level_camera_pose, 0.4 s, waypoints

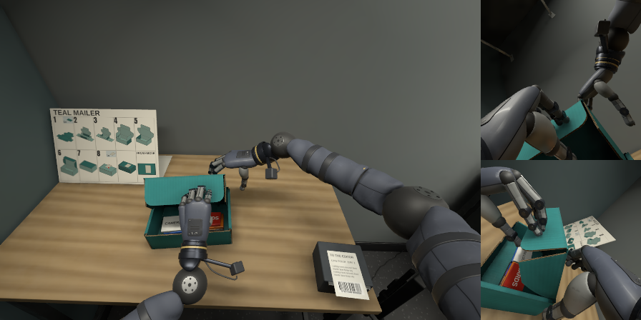R -42 501 492, -30 95 5, -94 -31 16, 88, tips 15 -5 124, 21 99 125, 4 99 125, -12 98 122, -27 98 106. L -92 460 406, -1 27 96, -3 96 -27, 45, tips 8 10 123, 21 -49 125, 5 -53 126, -13 -48 121, -28 -48 109. Base. Camera 1518, 0 64 77, 100 0 0
R490625373470595505406469516088t500500500i500500500m500500500r500500500l500500500 L477615351499527596497596473045t500500500i500500500m500500500r500500500l500500500 B500500500

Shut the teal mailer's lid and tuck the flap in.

R490627370470595506407469521089i500501499l500501500 L477620349498540591499591460045t500501500i500498501m500502499r500501500
